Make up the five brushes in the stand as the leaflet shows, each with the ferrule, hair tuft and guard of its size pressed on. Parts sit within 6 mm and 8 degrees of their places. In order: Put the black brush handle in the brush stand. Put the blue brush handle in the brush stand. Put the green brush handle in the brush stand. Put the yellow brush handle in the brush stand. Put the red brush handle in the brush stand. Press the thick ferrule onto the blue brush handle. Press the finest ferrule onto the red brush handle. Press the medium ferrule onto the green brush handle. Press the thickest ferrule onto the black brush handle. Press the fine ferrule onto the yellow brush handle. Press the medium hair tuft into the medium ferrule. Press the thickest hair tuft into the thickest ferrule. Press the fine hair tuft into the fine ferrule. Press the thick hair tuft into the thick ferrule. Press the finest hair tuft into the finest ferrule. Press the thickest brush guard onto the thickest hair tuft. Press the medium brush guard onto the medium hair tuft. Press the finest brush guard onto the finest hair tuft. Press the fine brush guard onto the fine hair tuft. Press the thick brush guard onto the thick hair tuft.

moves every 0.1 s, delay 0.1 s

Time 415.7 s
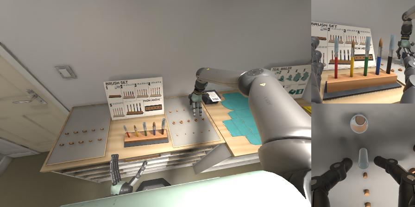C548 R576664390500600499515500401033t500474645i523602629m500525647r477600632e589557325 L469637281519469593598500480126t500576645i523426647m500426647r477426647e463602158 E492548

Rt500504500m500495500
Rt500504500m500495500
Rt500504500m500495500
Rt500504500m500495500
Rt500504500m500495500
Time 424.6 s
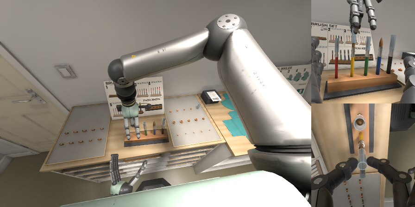C548 R471621326498600497515497401012t500483644i523590639m500513647r477590638e542523324 L469636282519469593598500480126t500576645i523426647m500426647r477426647e464601158 E492548

R501504499
R501504499
R501505499
R501505499
R501505499
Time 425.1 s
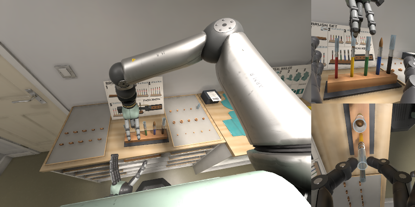C548 R471624326499600497515497401012t500483644i523590639m500513647r477590638e541525325 L469636282519469593598500480126t500576645i523426647m500426647r477426647e464601158 E492548

R501505499
R500504499
R500504499
R500504499
R501503500
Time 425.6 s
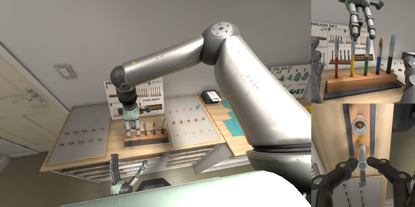C548 R471627326498600497515497401012t500483644i523590639m500513647r477590638e541527325 L469636282519469593598500480126t500576645i523426647m500426647r477426647e464601158 E492548

R501502500
R501502499
hold
R501501499i500499500m500494498r500500501
R500502500t500504499i500498501m500493497r500498502
